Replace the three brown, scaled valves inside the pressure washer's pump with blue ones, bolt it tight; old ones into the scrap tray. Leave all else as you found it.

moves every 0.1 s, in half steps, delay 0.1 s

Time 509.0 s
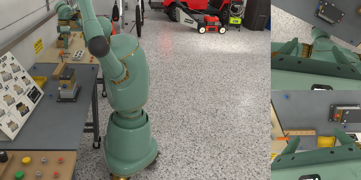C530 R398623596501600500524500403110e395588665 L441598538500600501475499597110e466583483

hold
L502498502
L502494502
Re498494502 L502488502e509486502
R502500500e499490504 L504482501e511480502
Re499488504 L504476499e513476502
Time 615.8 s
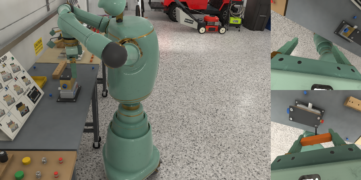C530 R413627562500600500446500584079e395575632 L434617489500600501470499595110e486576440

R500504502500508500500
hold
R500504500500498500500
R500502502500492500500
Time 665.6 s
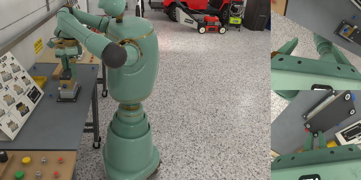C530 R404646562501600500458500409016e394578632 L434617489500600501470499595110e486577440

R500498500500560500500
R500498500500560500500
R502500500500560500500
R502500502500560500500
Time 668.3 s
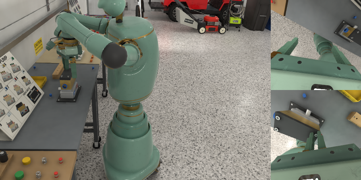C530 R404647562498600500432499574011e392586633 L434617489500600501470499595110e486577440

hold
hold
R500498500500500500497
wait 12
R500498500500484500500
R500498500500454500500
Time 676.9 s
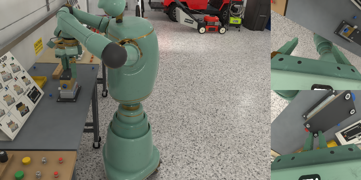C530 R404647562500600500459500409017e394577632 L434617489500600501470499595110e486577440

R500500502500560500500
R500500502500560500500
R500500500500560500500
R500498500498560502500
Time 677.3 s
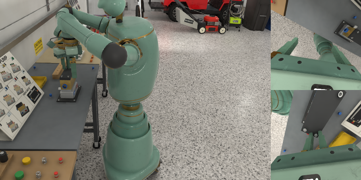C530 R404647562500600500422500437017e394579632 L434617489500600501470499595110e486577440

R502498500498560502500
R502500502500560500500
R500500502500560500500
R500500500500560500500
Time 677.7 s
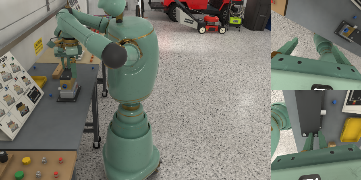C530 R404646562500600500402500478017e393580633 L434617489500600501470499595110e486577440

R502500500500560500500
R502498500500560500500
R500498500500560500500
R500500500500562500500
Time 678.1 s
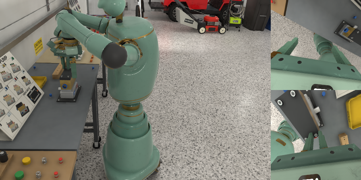C530 R404646562500600500403500524017e393582633 L434617489500600501470499595110e486577440

R500500502500562500500
R500500502500560502500
R502500502500548502500
R502498500500524500500
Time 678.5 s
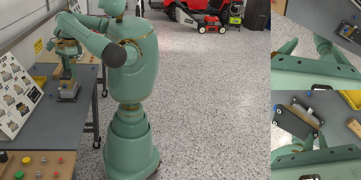C530 R404647562499600500425499566017e392584633 L434617489500600501470499595110e486577440

hold
hold
R502500500
hold
hold
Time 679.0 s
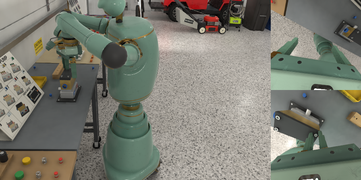C530 R404647562499600500432499573017e392585633 L434617489500600501470499595110e486577440

hold
R502498500500500500495
hold
R500500500500500500497
hold
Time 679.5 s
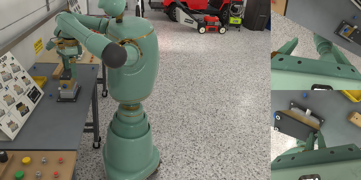C530 R404646562499600500432499573012e392585633 L434617489500600501470499595110e486577440

R502500500498500500497
hold
R502500500500500500500
hold
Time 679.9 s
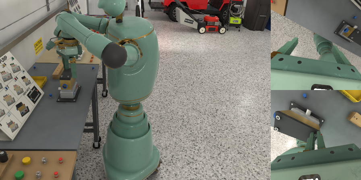C530 R404646562499600500432500573009e392585633 L434617489500600501470499595110e486577440

R500500500
hold
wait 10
R500500500500484500500
R500498500500454500500
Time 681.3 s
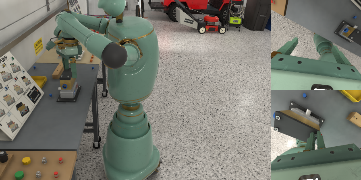C530 R404646562499600500432499573009e392585633 L434617489500600501470499595110e486577440

R500498500500430500500
R500498500500422500500
R500498500500422500500
R502498502500422500500
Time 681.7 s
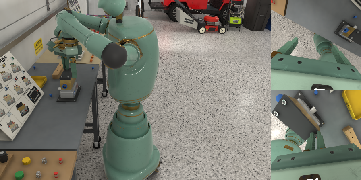C530 R404646562499600500406499535009e393583633 L434617489500600501470499595110e486577440

R502498500500422500500
R502498500500422500500
R502498500500422500500
R502498500500422500500
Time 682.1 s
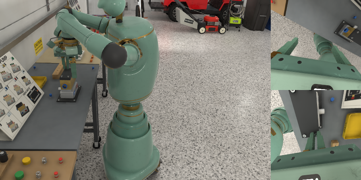C530 R404646562500600499403499477009e393580633 L434617489500600501470499595110e486577440

R502498500500422500500
R502498500500422500500
R502498500500422500500
R502498502502422500500
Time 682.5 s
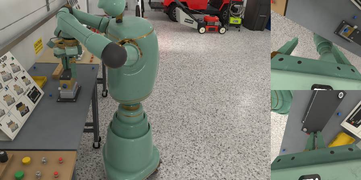C530 R404646562500600499433499426009e394578632 L434617489500600501470499595110e486577440

R502498502502422500500
R502498500500422500500
R502498500500422500500
R502498500500422500500
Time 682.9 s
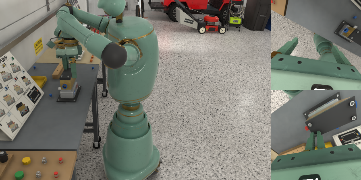C530 R404646562500600500487500401009e395576632 L434617489500600501470499595110e486577440

R502498500502422498500
R502498502502422500500
R502498502500422500500
R502500500500438500500
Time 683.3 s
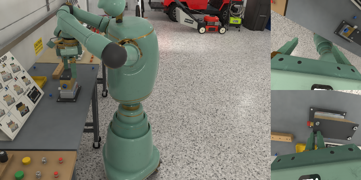C530 R404646562500600501545500411009e395574632 L434617489500600501470499595110e486577440

R502500500500470500500
R500500500500492500500
hold
hold
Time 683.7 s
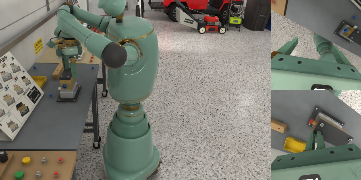C530 R404646562500600501568500427009e396574632 L434617489500600501470499595110e486577440

R500498500500500500500
hold
hold
R500496500
hold
R500500500
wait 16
R500500500500500500508
hold
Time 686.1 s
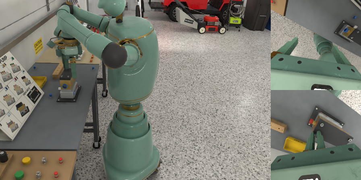C530 R404646562500600501568500427009e396574632 L434617489500600501470499595110e486577440

hold
hold
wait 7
R502498502500510500500
R502498502500534500500
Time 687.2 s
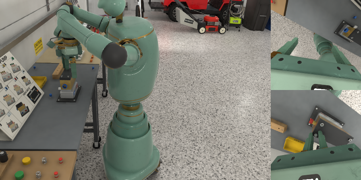C530 R404646562500600501568500427017e396574632 L434617489500600501470499595110e486577440

R500500500500552500500
R500500500500560500500
R502498500500560500500
R502498502500560500500
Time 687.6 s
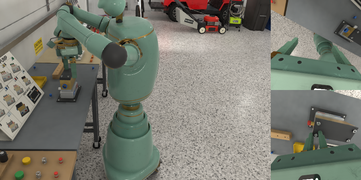C530 R404646562501600501540500408017e395574632 L434617489500600501470499595110e486577440

R500500502500560502500
R500500500498560502500
R502500500498560500500
R502500500500560500500
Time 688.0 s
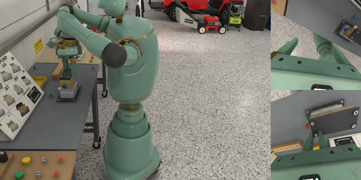C530 R404646562500600500495500400017e395576632 L434617489500600501470499595110e486577440

R500498500500560500500
R500498500500562500500
R500500500500562500500
R502500500500560500500
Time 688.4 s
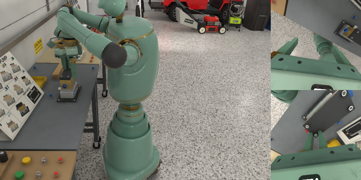C530 R404646562500600500450500413017e394577632 L434617489500600501470499595110e486577440

R502498502500560500500
R500498502498560500500
R500500500498560500500
R500500500500560500500
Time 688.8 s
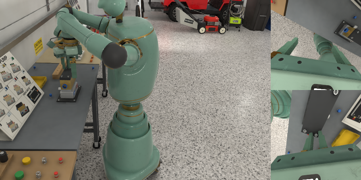C530 R404646562500600500416500445017e394579633 L434617489500600501470499595110e486577440

R502500500500560500500
R502500502500560502500
R500498502500560502500
R500498500500560500500
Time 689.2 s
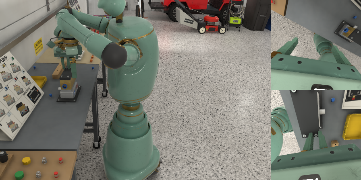C530 R404646562500600500401500488017e393580633 L434617489500600501470499595110e486577440

R502500500500560500500
R502500502500560500500
R500500502500560500500
R500498500500560500500
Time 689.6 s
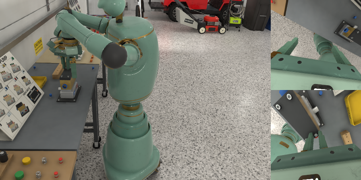C530 R404646562499600500406500534017e393582633 L434617489500600501470499595110e486577440

R500498500500562500500
R500500500500552500500
R502500500500526500500
hold
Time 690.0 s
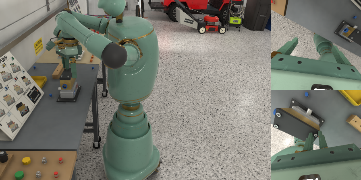C530 R404646562500600500429500571017e392584633 L434617489500600501470499595110e486577440

R502498500500500502500
hold
R500500502
hold
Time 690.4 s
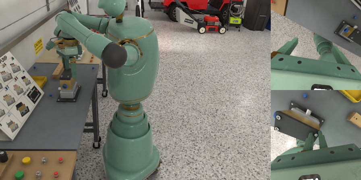C530 R404646562499600500432499573017e392584633 L434617489500600501470499595110e486577440

hold
hold
R502498500500500500495
hold
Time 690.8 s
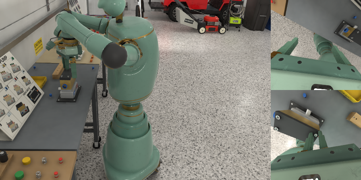C530 R404646562499600500432499573015e392584633 L434617489500600501470499595110e486577440

R500500500500500500497
hold
R500500500500500500497
hold
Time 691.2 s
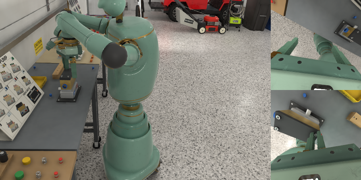C530 R404646562499600500432499573009e392584633 L434617489500600501470499595110e486576440

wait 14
R502500500498488500500
R500500500500456500500
R500500500500432500500
R500500500500424500500
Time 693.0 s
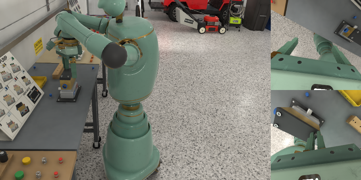C530 R404646562499600500421499562009e393583633 L434617489500600501470499595110e486577440

R500498500500422500500
R500498500500422500500
R502498500500422500500
R500498500500422500500
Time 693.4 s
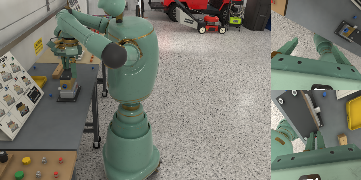C530 R404646562499600500400500508009e393581633 L434617489500600501470499595110e486577440

R502498500500422500500
R502498500500422500500
R502498500500422500500
R502498500500422500500
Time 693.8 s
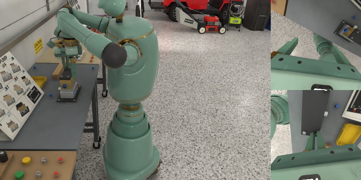C530 R404646562500600500413500450009e394578632 L434617489500600501470499595110e486577440

R500498500500422500500
R500498500502422500500
R502498500502422500500
R502498500500422500500
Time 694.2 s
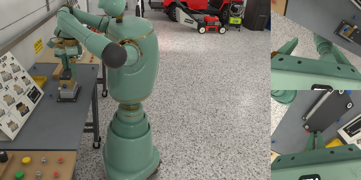C530 R404646562500600500457500410009e395576632 L434617489500600501470499595110e486576440

R502500500500422500500
R502500500500422500500
R502500500500422500500
R502498500502422500500
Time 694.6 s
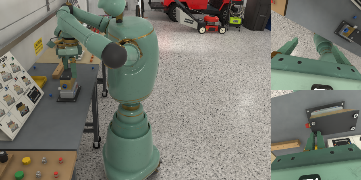C530 R404646562500600500515500401009e395575632 L434617489500600501470499595110e486576440

R500498500502422500500
R500498500500434498500
R500500500500464500500
hold
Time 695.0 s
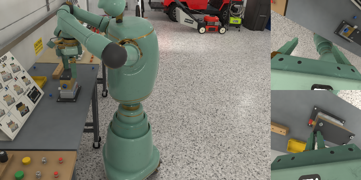C530 R404646562500600501565500424009e396573632 L434617489500600501470499595110e486577440

R500500502500500500500
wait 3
R500498500
hold
R500496500
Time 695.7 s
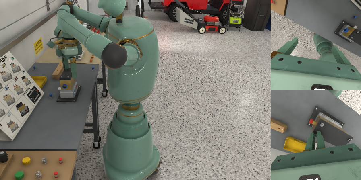C530 R404646562501600501569500427009e396573632 L434617489500600501470499595110e486577440

hold
R500500500
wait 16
R500500500500500500508
hold
hold
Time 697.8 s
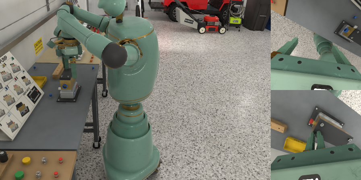C530 R404646562500600501569500427009e396573631 L434617489500600501470499595110e486577440

hold
hold
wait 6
R502498502500508500500
R502498502500530500500
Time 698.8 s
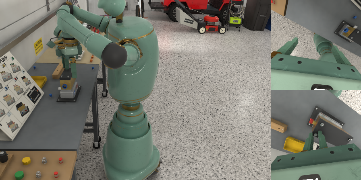C530 R404646562500600501569500427017e396573631 L434617489500600501470499595110e486577440

R500500500500552500500
R500500500500560500500
R502498500500560500500
R502498502500560500500
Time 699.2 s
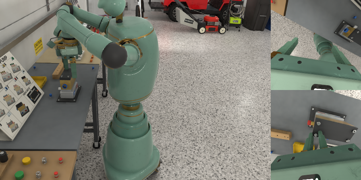C530 R404646562501600501541500409017e395574632 L434617489500600501470499595110e486577440

R502500502500560500500
R502500500498560502500
R500500500498560502500
R500498500500562500500
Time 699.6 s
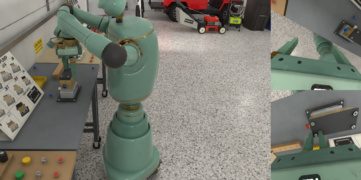C530 R404646562500600500496500400017e395575632 L434617489500600501470499595110e486577440

R502498500500562500500
R502500500500560500500
R500500502500560500500
R500498502500560500500
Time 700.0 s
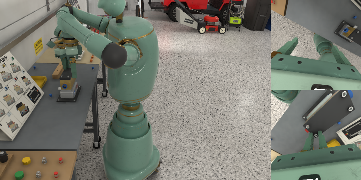C530 R404646562500600500451500413017e394577632 L434617489500600501470499595110e486577440

R502500500498560500500
R500500500498560500500
R500500502500560500500
R500498502500560500500
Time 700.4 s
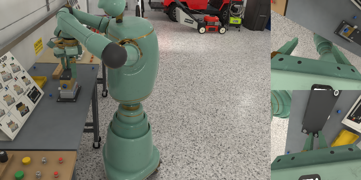C530 R404646562500600499417500444017e394578633 L434617489500600501470499595110e486577440

R500498500500560500500
R500500500500560500500
R502500500500560500500
R502500500500560502500
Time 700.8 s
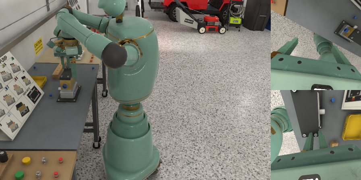C530 R404646562500600499401500487017e393580633 L434617489500600501470499595110e486577440

R500498500500560502500
R500498502500560500500
R500500502500562500500
R502500500500560500500
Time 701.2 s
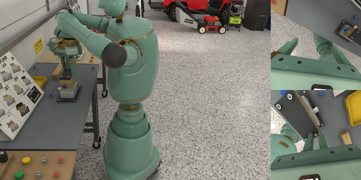C530 R404646562499600500405500533017e393582633 L434617489500600501470499595110e486577440

R502500500500560500500
R502498500500554500500
R502500500500530500500
hold
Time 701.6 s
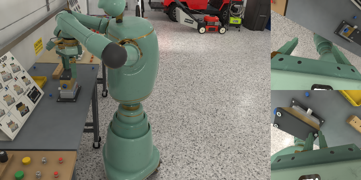C530 R404646562499600500429500570017e393584633 L434617489500600501470499595110e486577440

hold
hold
R500498502
hold
hold
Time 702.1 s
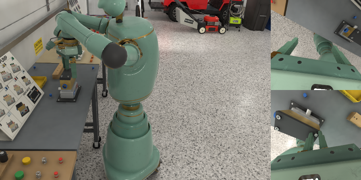C530 R404646562499600500431500573017e392584633 L434617489500600501470499595110e486577440

R500500500500500500495
hold
R502500500500500500496
hold
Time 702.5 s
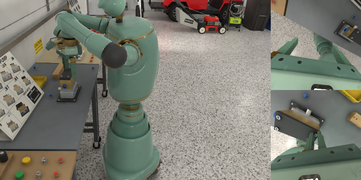C530 R404646562499600500431500573009e392584633 L434617489500600501470499595110e486577440

R502498500500500500497
hold
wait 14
R500498502498490500500
R502498502498460500500
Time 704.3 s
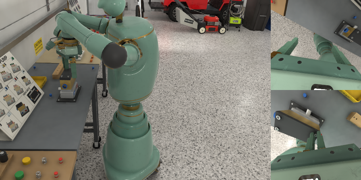C530 R404646562499600500432500573009e392584633 L434617489500600501470499595110e486577440

R502498500500434500500
R502498500500422500500
R502498500500422500500
R502498500500422500500
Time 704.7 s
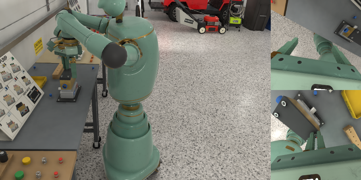C530 R404646562500600499407500538009e393582633 L434617489500600501470499595110e486577440

R502498500500422500500
R500498502500422500500
R500498502500422500500
R500498502500422500500
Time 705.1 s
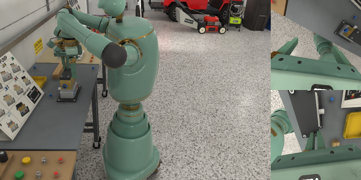C530 R404646562500600499402500479009e394580633 L434617489500600501470499595110e486577440

R500498500500422500500
R500498500500422500500
R500498500500422500500
R500498502500422500500
